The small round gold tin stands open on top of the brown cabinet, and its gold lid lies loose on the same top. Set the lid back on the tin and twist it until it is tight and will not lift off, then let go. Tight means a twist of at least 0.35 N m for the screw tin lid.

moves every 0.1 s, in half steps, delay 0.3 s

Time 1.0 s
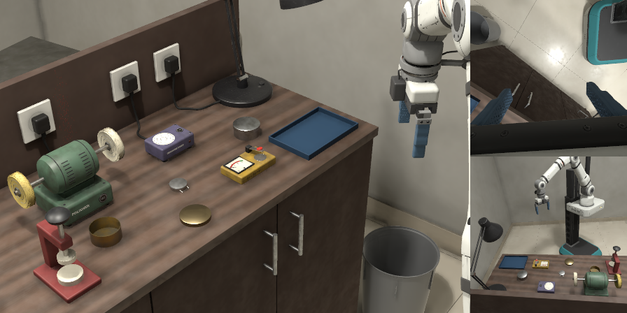C534 R578674528500600500502500400110e576578443

hold
R486506502501494497500
R465514505499482494500
R444522508500472491500
R434528510501466488500
R429530508503464488500
R427528509503464488500
R427528509504464489500
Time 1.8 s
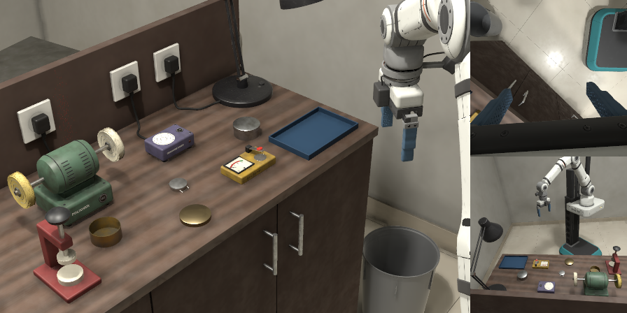C534 R570677529505600500516500401110e573579444

R428530511506464489500
R427530509507464490500
R427530509507464490500
R429528508507464490500
R427528509508464490500
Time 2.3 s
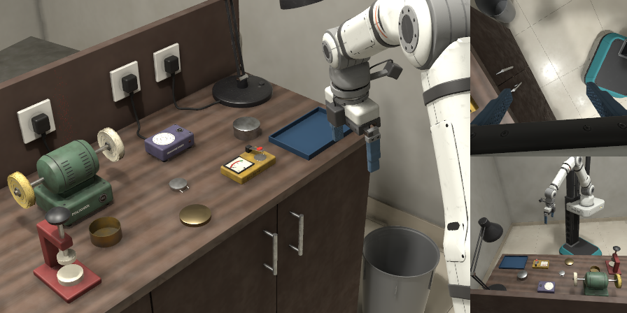C534 R552685531515599507546499411110e562582447

R427528509509464491500
R425530510509464491500
R428528511510464493500
R427528509510464493500
R429528508510464493500
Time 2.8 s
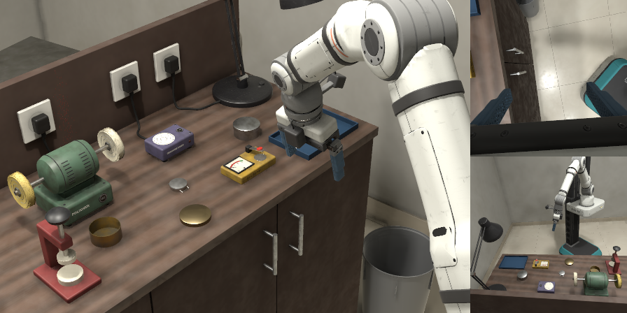C534 R533692533519596519572499430110e551586449

R427528509511464495500
R428528511511464495500
R428528511512464497500
R427530509512464497500
R427532509512464497500
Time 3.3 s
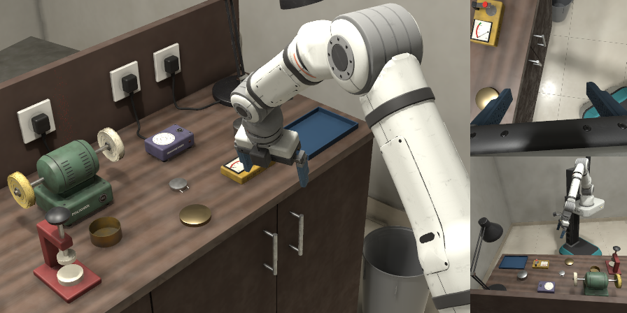C534 R515699536516593533590500457110e542590450

R429534512513464499500
R429536517513462499495
R431540522513462501500
R430544525513464501491
R432550529512464501500
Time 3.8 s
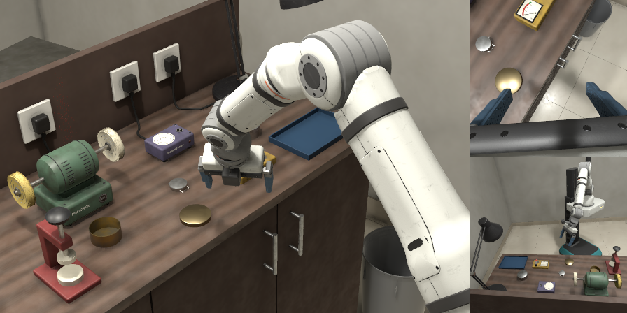C534 R496708539506588546599499487110e533596451

R432554533512464503497
R441552533512468503500
R453544528510476502500
R471528519505484502500
hold
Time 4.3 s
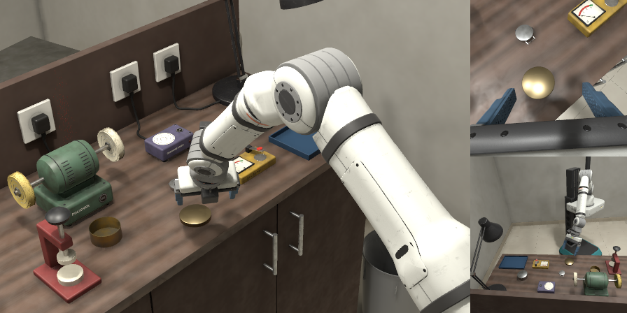C534 R479720546490583555598500519098e525608456

hold
R500498500
hold
R499506503
R500518504
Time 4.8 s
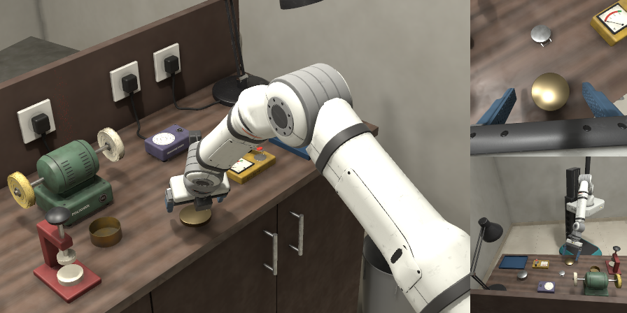C534 R474725549484581556596499529098e523616459

R499528507
R500530509
R500526509
R500528509
R499520507
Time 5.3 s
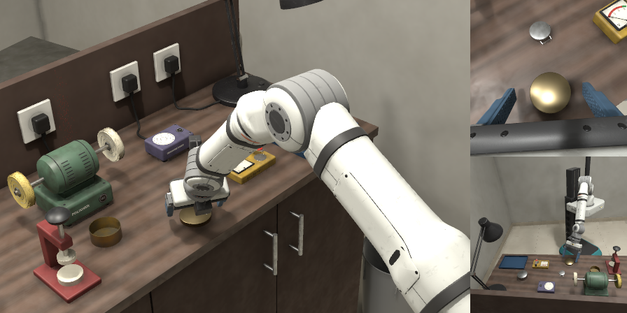C534 R473729550484581556596500529098e522618461

hold
R502500499
hold
hold
R500500500500500500460
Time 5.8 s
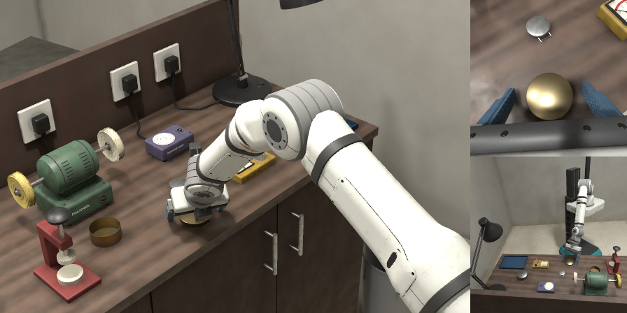C534 R473734552484581556596500529098e522623463

R500500500500500500460
R500500500500500500460
R500500500500500500460
R500498500500500500460
R500498500500500500460
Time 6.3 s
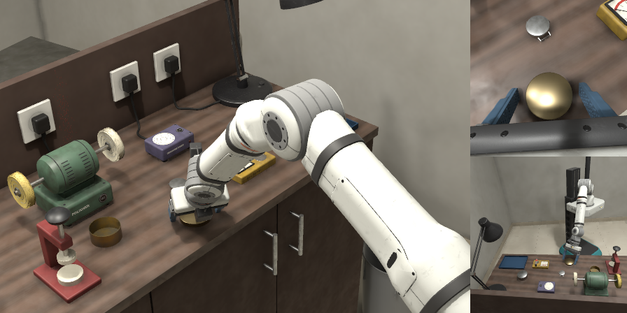C534 R473734552484581556596500529084e522623463

R500498500500500500490
R497486499500500500490
R493462494500500500490
R481440487500498500500
R466432478497496499500
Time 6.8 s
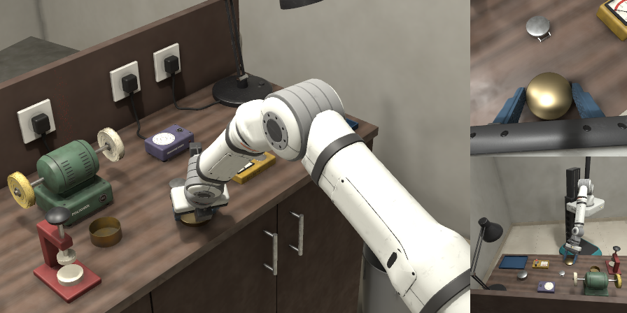C534 R473734552484581556596500529068e522623463

R446444467495492498500
R426466457490488498500
R411488448487484495500
R406500444487484495500
R406504444487484495500
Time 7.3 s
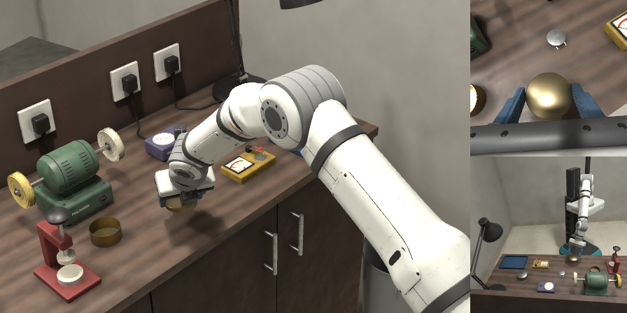C534 R465720546482582554595499532068e521615457

R411504444487484495500
R421502452489484496500
R440502464492488497500
R464500479495492498500
R484500490
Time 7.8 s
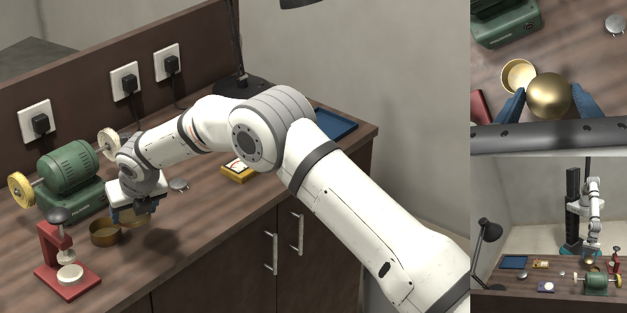C534 R442720532480589541589500545068e511620452

hold
hold
hold
hold
hold
R501500502
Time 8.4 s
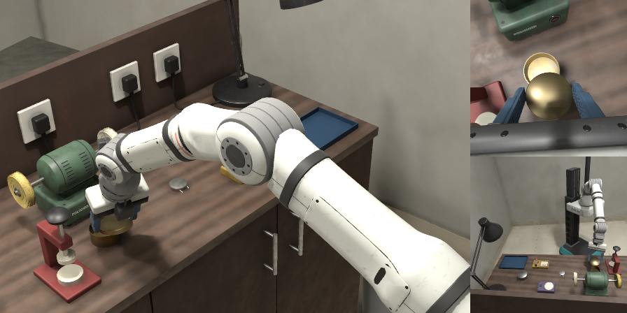C534 R435720528479590537587500550068e507624450

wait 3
R491502513
R478508525
R469514534
R465516535
R469512534
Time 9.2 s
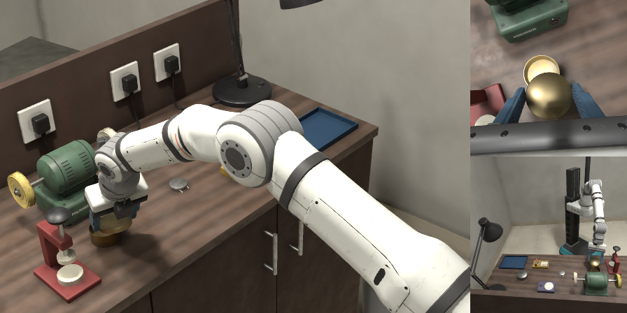C534 R434720530479590538587500549068e507625451

R476514529
R485514516
R496514502
R503508492
R508504488
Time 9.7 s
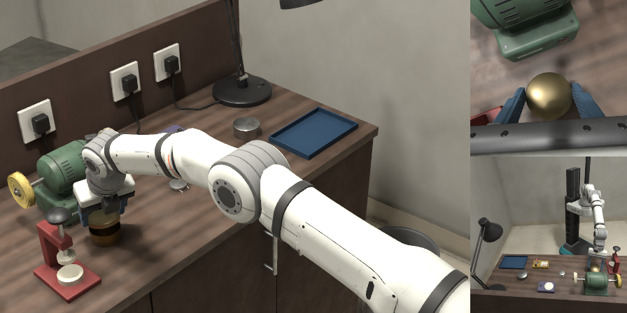C534 R427724538479590537587500549068e503643454

R510500489
R512500488
R515500484
R519500478
R524500476
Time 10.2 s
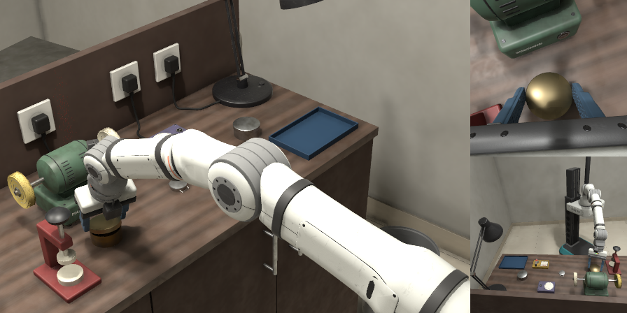C534 R428726536479590538587500550068e503642454

R526500475
R526502475502500499500
R527502472503500501500
R527504472506500504500
R526504475509502505500
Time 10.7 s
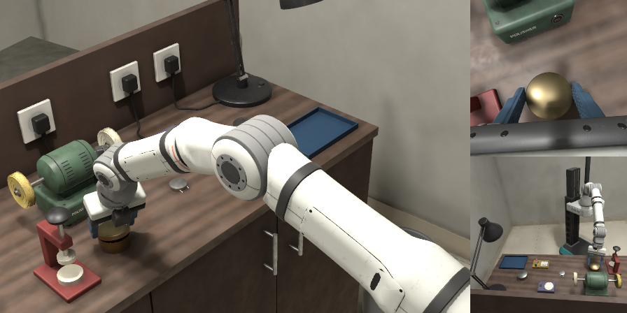C534 R433726531479590538587500550068e505631452

R522506481513502505500
R515506484514500507500
R513510490515500509500
R507512490515500509500
R503512492
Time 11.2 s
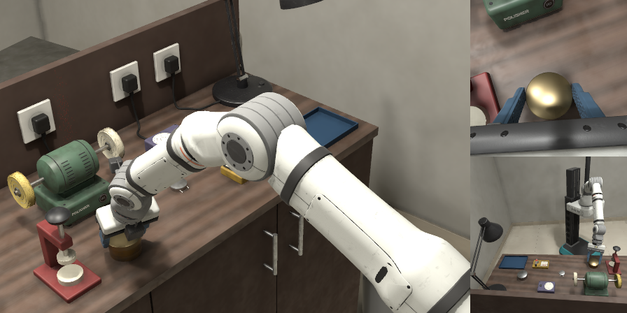C534 R439728525476586545587499549068e507621449

hold
hold
hold
R501506497
R501502497498500501516
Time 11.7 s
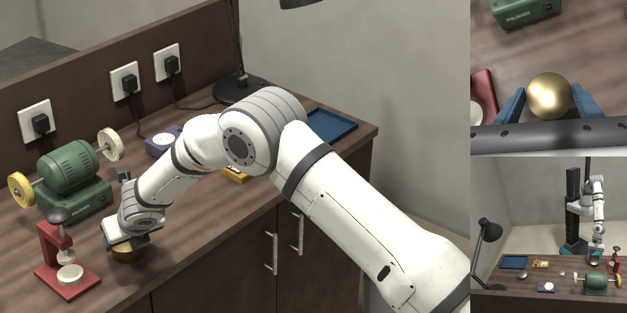C534 R440728523471580552587499549068e507618447

hold
hold
hold
R501498502499500498500
R502494504495500494500
R502490504487500491500
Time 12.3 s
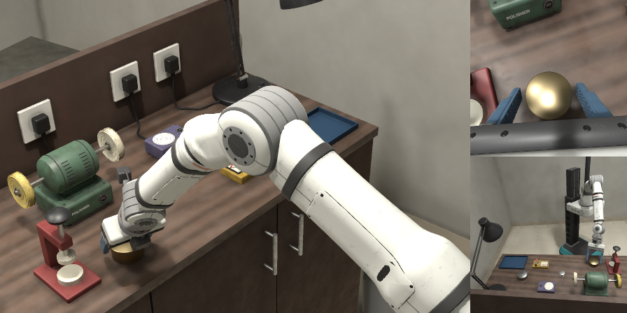C534 R440728523471581551587500549084e508617447

R500490500480500489500
R499490498475500487500
R499490498471500485472
R499492498470500483500
R501496497468500484500
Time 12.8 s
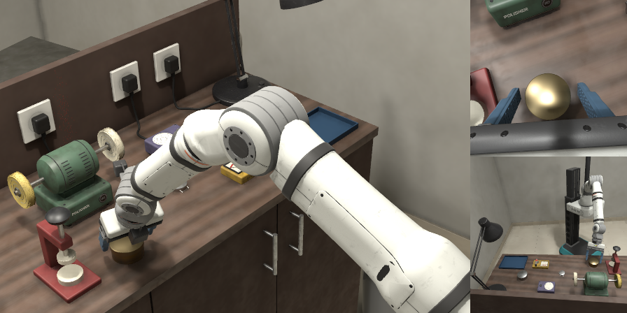C534 R441727523476586545587499549084e508618448

R502498499468500484500
R502500499468500484500
R502502499470500483500
R502502499470500483500
R504502498479500488500
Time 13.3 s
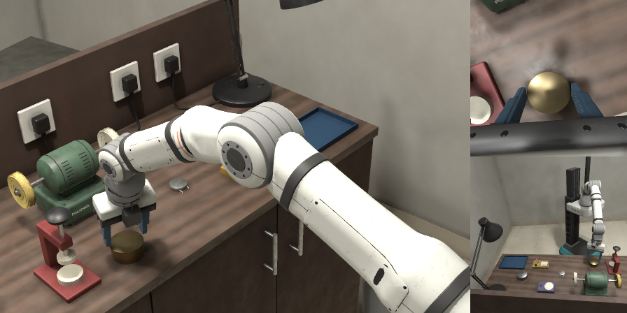C534 R441725523489597521587500549061e507628452

R504502498489500494500
hold
hold
R500500500
hold
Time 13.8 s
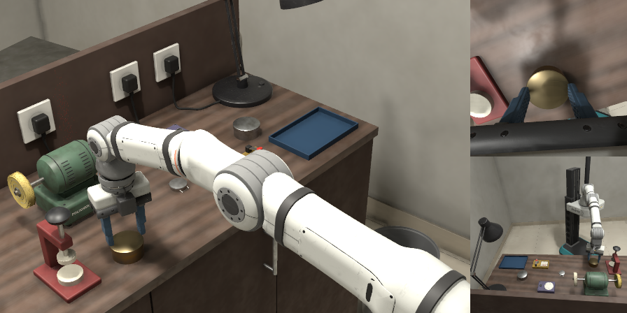C534 R441725523500600500587500549056e505650457

R501500497
R500510496
R500518496
R498528496
R499534498
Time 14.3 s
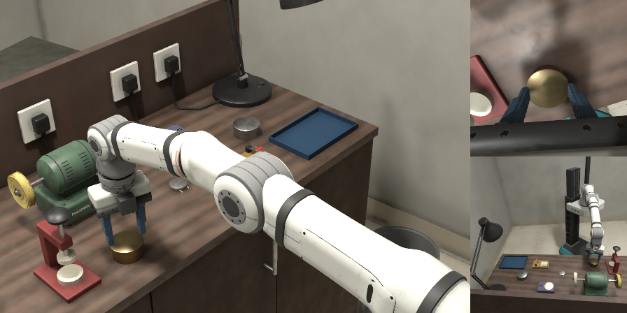C534 R441725522500600500587500549056e505650457

R499550498
R500560500499514498500
R499560498497554499500
R501560497497594499500
R501560497497614499500
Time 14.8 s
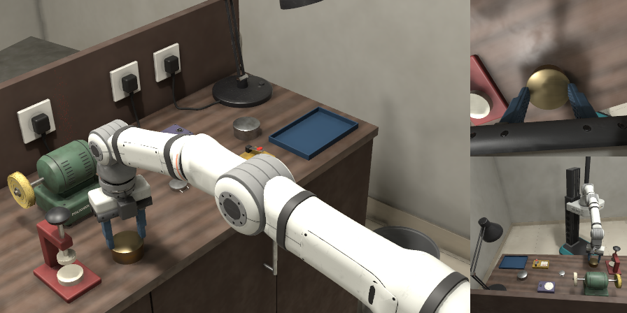C534 R441727522500600501587500549056e504651457

R501560497497618499500
R499560498497618499500
R499560498497620499500
R499560498498620501500
R500560500498618501500
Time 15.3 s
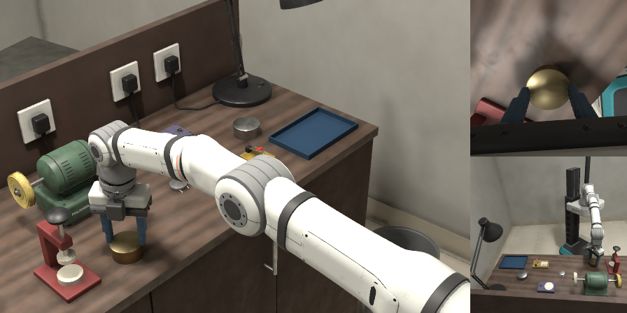C534 R441727522500600501597500478056e504651457

R500558500497618499500
R500558500497618499500
R500558500499620498500
R500558500499620498500
R500558500499618498500
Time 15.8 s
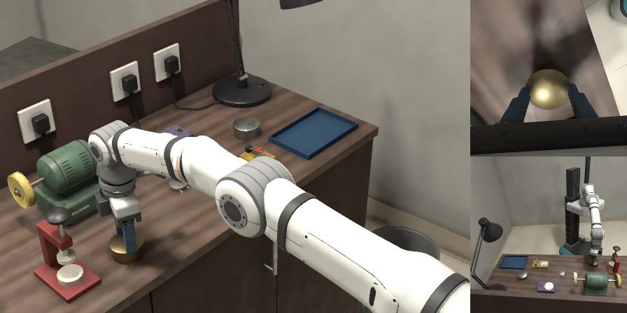C534 R441727522500600500531500405056e504652457

R502558499497612499500
R502558499497592499500
R502558499499570498500
R502558499499552498500
R504558498497540497500
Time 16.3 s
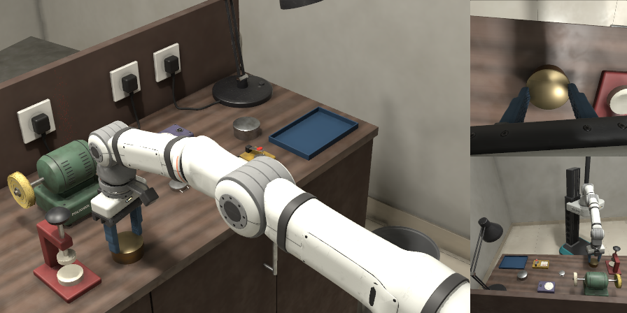C534 R440728522499600500436500423056e504652457

R503558497497532497500
R503558497497524497500
hold
hold
R501536497497504499500
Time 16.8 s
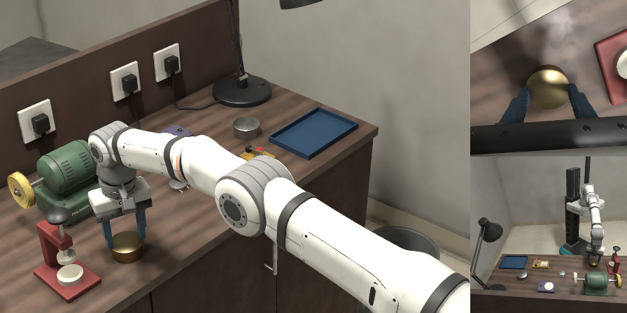C534 R440728522499600501410500457056e504651457

R497520499500504500500
R487514510508504503500
R474512525517502508500
R467510535522502510500
R467510535521502508500
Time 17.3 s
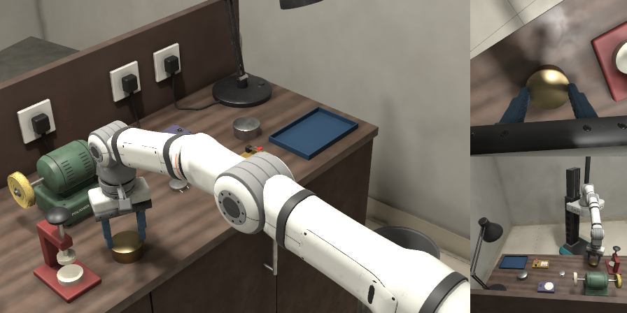C534 R440728522499600501408500462056e504649457

R479510522515500504500
hold
R497512503
hold
hold
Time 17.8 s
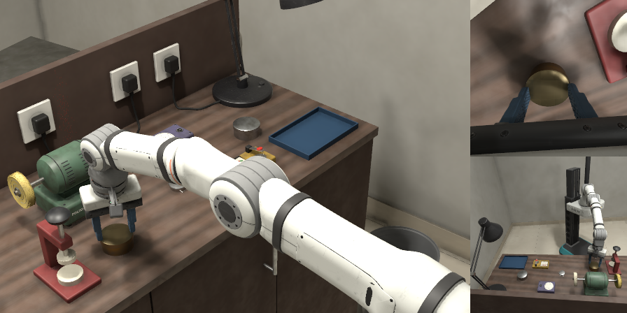C534 R434727529494599516407500463056e503651456

R499488503501502502507
R500462500501502502526
R508430494500500500500
R519414483500500500539
R534416467500500500500
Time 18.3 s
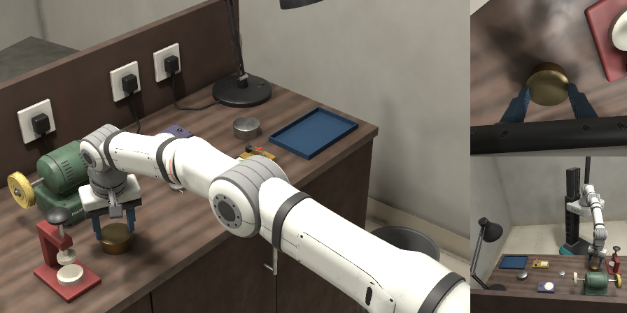C534 R434727529493598517407500463056e503650455

R545426453500500500530
R543440454
R533456465
R519480483
hold
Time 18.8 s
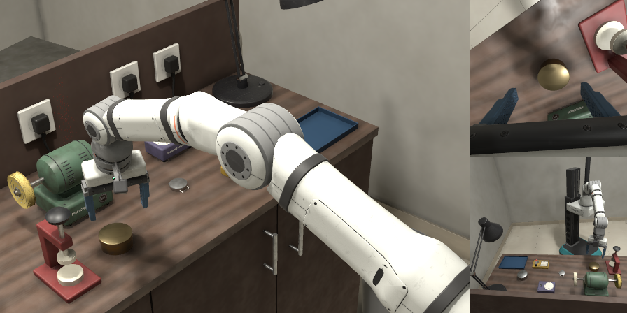C534 R440708523493598517407500463098e508623451

hold
hold
hold
hold
R500500500
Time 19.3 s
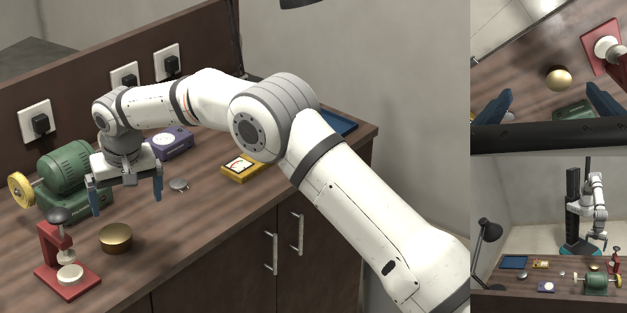C534 R444702519493598517407500463110e511613447

hold
hold
hold
hold
hold
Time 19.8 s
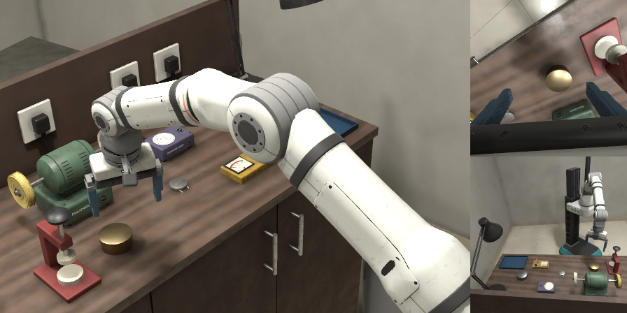C534 R444702519493598517407500463110e511613447

hold
hold
hold
hold
hold
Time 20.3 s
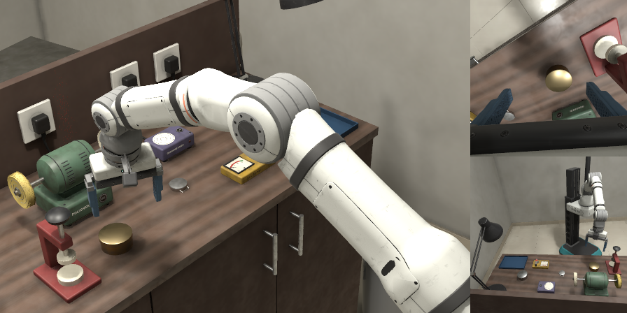C534 R444702519493598517407500463110e511613447

done
